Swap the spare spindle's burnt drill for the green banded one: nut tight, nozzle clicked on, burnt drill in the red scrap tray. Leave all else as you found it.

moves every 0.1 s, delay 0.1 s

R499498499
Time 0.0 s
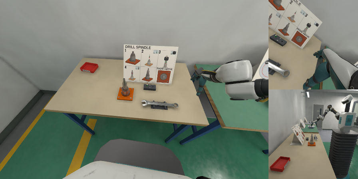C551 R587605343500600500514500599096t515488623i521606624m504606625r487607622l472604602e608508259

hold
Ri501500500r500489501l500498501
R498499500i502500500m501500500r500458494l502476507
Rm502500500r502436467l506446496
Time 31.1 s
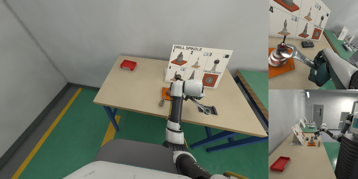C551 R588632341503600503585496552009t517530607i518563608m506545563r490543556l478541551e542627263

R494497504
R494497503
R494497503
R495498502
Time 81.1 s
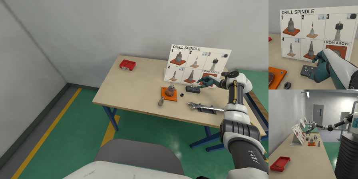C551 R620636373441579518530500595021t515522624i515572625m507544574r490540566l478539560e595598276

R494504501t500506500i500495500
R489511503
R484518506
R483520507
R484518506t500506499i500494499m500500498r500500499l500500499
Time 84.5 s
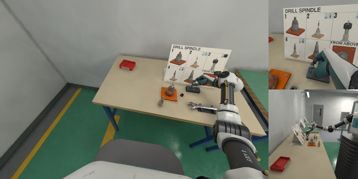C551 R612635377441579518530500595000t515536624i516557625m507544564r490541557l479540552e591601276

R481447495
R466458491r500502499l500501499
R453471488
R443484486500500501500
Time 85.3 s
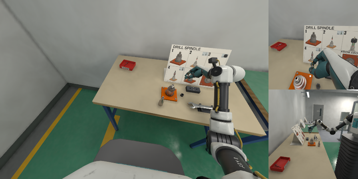C551 R584611370442579519531500595000t515536624i516557625m507545563r490543556l478542551e584612269

R461513490
R478519494
R491517497
R498511499
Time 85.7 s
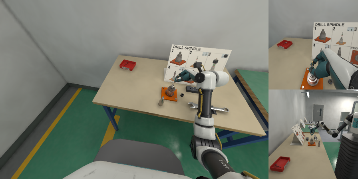C551 R569616366441579519531500595000t515536624i516557625m507545563r490543556l478542551e572620267

hold
hold
hold
R499498499
R499500499
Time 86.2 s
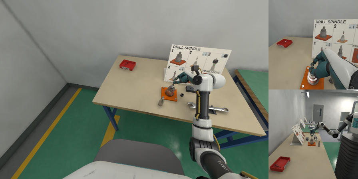C551 R568619366441579519530500595000t515536624i516557625m507545563r490543556l478542551e571621265

R499502499
R499504499
R499504499
R499505499
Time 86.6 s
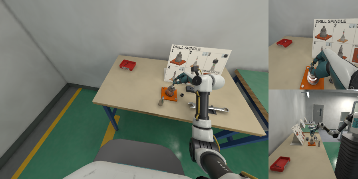C551 R568621366441579519530500595000t515536624i516557625m507545563r490543556l478542551e571621265

R499505499
R499505499
R499504499
R499503499
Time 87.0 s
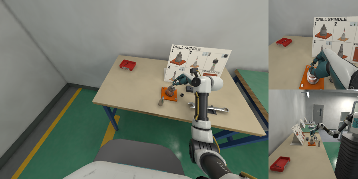C551 R568623366441579519530500595000t515536624i516557625m507545563r490543556l478542551e571622264

R499501500
hold
hold
R499498499
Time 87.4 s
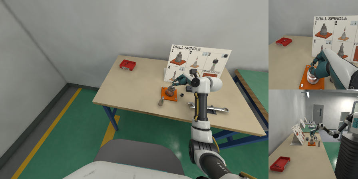C551 R568624366441579519530500595000t515536624i516557625m507545563r490543556l478542551e571622264

Rt501510497i501490497
Rt500504499i500496499
Rt500499500i500501500
Rt500497500i500503500
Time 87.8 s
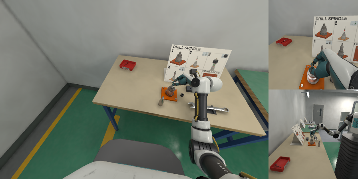C551 R568624366441579519530500595000t515536624i516557626m507545563r490543556l478542551e571622264

Rt500495500i500504500
Rt500493500i499507500m500498503r500498504l500499503
Rt500495500m500499504r500499504
Ri499503500m499499508r500498507l501498506
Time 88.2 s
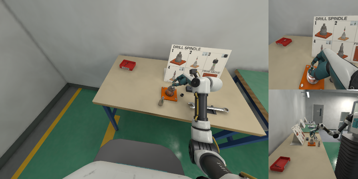C551 R568624366441579519530500595008t515530624i516563626m507544564r490542557l478541552e570622264

Rr500500504l500499503
Rr500500504l501498503
Rm500500502r500500502l501499503
Rm500500502r500500502
Rm500500502r500500502
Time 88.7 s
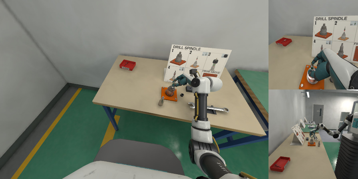C551 R568624366441579519530500595011t515528624i515565626m506543571r490541564l479539558e571622264

Rm500500502r500499501l500500501
Rm500500502r500499501
Rr500499501
R501498498t500492500i500509500
R506496497t500489500i500512500
R515494494
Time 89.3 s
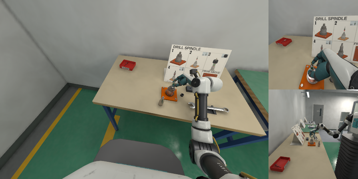C551 R569624366441579519530500595016t515525624i515569626m506543574r490540566l479539559e571622263

R525492491
R533497490
R538509491501501500500
R539523492
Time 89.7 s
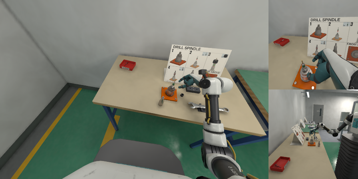C551 R580623363441579519530500595027t515518624i515577626m506543574r490540566l479539559e581619260

R538531493500501500500
R535533495500502499500
R530530496
R525525496
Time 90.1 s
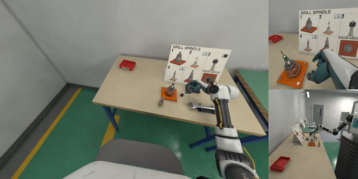C551 R594635361442579520532500595028t515517624i515577626m506543574r490540566l479539559e590616253

R518517496500501500500
R511510497
R504504499
hold
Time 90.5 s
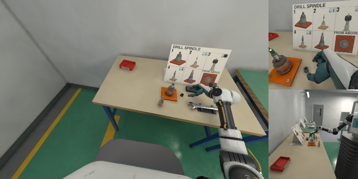C551 R601642360442579521533500594028t515517624i515577626m506543574r490540566l479539559e593614252

hold
hold
hold
R494504501500499500500t500505500i500493499
R489511503500498500500
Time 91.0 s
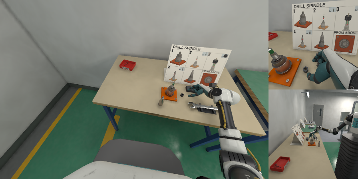C551 R601643360442579521533500594028t515517624i515577626m506543574r490540566l479539559e593614252

R484518505500497500500t500505500i500494500
R482521506500497500500t500502500i500498500
R484519505t500506499i500494499m500500498r500500498l500501499
R487513503t500501500i500498500m500501500r499500500l500501500
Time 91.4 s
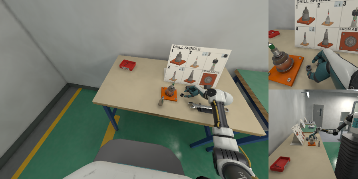C551 R596649362441579518530500595019t515522624i515570625m506543574r490540566l479539559e588617255

R493506501t500505499i500494499m500500499r500500499l500500499
R497501500500500499500t500498501i500502501m500500501r500500501l500500501
hold
hold
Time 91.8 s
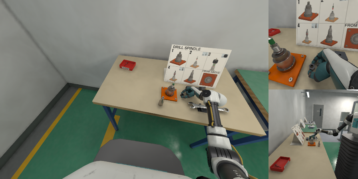C551 R593653363441579518529500596014t515526624i515566625m506543573r490540565l478539559e585619256

hold
Rt500507500i500494500
hold
Rt500507500i500493500
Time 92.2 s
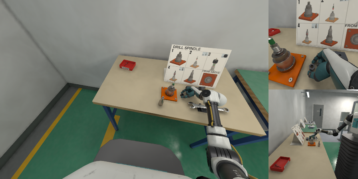C551 R593653363441579518529500596014t515526625i515567626m506543574r490540566l478539559e584619256

Rt500506500i500493500
Rt500503499i500496499
Rt500507497i501492497m500500499r500500499l501500499
Rt501512496i502488496m500500497r500500497l501500497
